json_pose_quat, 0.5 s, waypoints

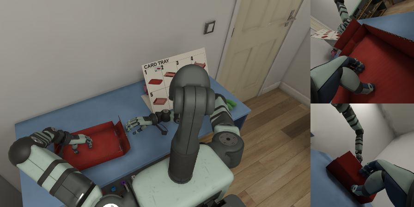R 474 -13 57, 8 82 -57, 5 57 82, 38, tips 12 14 104, 17 65 105, 4 65 105, -10 67 102. L 520 233 14, 1 -2 -100, -4 100 -2, 48, tips 13 -9 104, 17 -70 105, 3 -70 105, -11 -70 102. Base. Camera -152 192 911, 62 -34 -71, -48 -88 0
{"right": {"position": [0.474, -0.013, 0.057], "rotation": [0.026, 0.041, 0.885, 0.463], "gripper": 0.038, "thumb": [0.012, 0.014, 0.104], "index": [0.017, 0.065, 0.105], "middle": [0.004, 0.065, 0.105], "ring": [-0.010, 0.067, 0.102]}, "left": {"position": [0.520, 0.233, 0.014], "rotation": [0.007, -0.019, 1.000, -0.008], "gripper": 0.048, "thumb": [0.013, -0.009, 0.104], "index": [0.017, -0.070, 0.105], "middle": [0.003, -0.070, 0.105], "ring": [-0.011, -0.070, 0.102]}, "base": [0.000, 0.000, 0.000]}

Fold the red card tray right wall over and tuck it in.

{"right": {"position": [0.479, 0.017, 0.058], "rotation": [0.025, 0.044, 0.884, 0.465], "gripper": 0.040, "thumb": [0.013, 0.013, 0.104], "middle": [0.004, 0.066, 0.105], "ring": [-0.010, 0.066, 0.102]}, "left": {"position": [0.518, 0.233, 0.005], "rotation": [0.000, -0.019, 1.000, -0.020], "gripper": 0.044, "thumb": [0.014, -0.014, 0.105], "index": [0.017, -0.069, 0.105]}}
